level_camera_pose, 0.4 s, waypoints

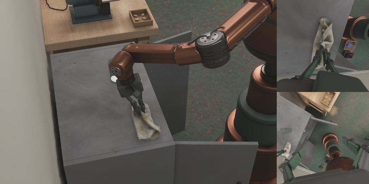R 165 851 1800, 0 100 0, 53 0 85, 138. L -23 1224 1255, 25 97 5, 96 -26 14, 6. Camera 2177, -2 67 75, 100 3 0
R541713700500600500553500585138 L494806564525597505596474514006

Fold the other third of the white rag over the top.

L488809563540591506590459514000
